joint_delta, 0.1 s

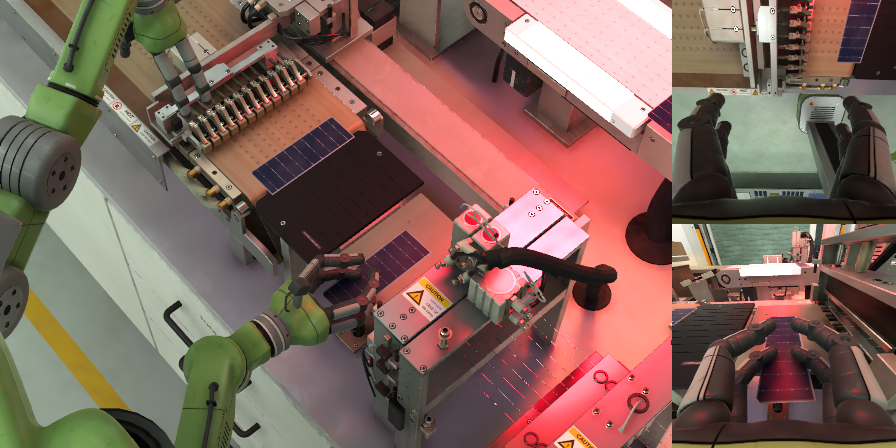R joints -43 -32 59 57 82 52 -14, 562 17 214, 99 -2 -15, -2 -100 0, 15, tips 18 -16 147, 18 16 147, -18 16 146, -18 -16 147. L joints 24 11 90 16 72 -162 138, 517 396 358, 0 0 -100, 0 -100 0, 126, tips 18 74 147, 18 -74 147, -18 -74 147, -18 74 147. Torso joints 770. Camera 34 -581 1592, 34 42 -84, 76 -65 -2

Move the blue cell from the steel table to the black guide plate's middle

R494486516509512512483501i500500500m500500500r500500500 L500500501500500500500500
